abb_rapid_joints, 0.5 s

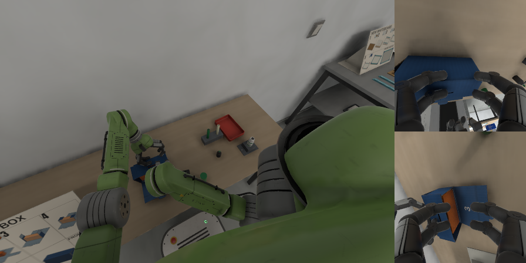R joints -48 -40 55 103 117 129 7, 343 -5 105, 37 0 -93, -91 19 -36, 32, tips 18 -23 131, 18 25 130, -18 25 131, -18 -26 131. L joints -15 1 71 22 148 138 -118, 463 8 77, -32 -25 -91, 12 -97 22, 43, tips 18 30 131, 18 -29 130, -18 -30 131, -18 30 130. Torso joints 723. Base. Camera 94 -32 758, 50 -25 -83, -45 -89 0
T_ROB_R: MoveAbsJ [-48.4,-40.0,55.4,102.6,117.4,128.8,7.2], vmax, fine, tool0;
T_ROB_R: g_MoveTo 32.4;
T_ROB_R: Set_thumb [18.3,-23.4,130.8];
T_ROB_R: Set_index [18.4,24.9,130.5];
T_ROB_R: Set_middle [-18.4,24.8,130.9];
T_ROB_R: Set_ring [-18.4,-26.4,131.1];
T_ROB_L: MoveAbsJ [-15.4,1.1,70.8,21.8,147.7,137.6,-118.4], vmax, fine, tool0;
T_ROB_L: g_MoveTo 43.5;
T_ROB_L: Set_thumb [18.4,30.0,130.9];
T_ROB_L: Set_index [18.4,-29.5,130.3];
T_ROB_L: Set_middle [-18.4,-29.9,130.6];
T_ROB_L: Set_ring [-18.4,30.0,130.4];
Set_torso [723.1];
Set_base [0.0,0.0,0.0];

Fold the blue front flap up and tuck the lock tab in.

T_ROB_R: MoveAbsJ [-46.7,-33.9,46.9,107.4,119.5,127.4,37.7], vmax, fine, tool0;
T_ROB_R: g_MoveTo 19.9;
T_ROB_R: Set_thumb [18.3,-19.3,130.8];
T_ROB_R: Set_index [18.4,15.6,130.4];
T_ROB_R: Set_middle [-18.4,15.5,130.9];
T_ROB_R: Set_ring [-18.4,-15.2,131.1];
T_ROB_L: MoveAbsJ [-15.0,0.1,69.8,23.2,149.6,136.0,-117.8], vmax, fine, tool0;
T_ROB_L: g_MoveTo 43.7;
T_ROB_L: Set_index [18.4,-29.7,130.4];
T_ROB_L: Set_middle [-18.4,-38.9,135.6];
T_ROB_L: Set_ring [-18.4,30.1,130.3];
Set_base [0.0,-0.1,0.0];
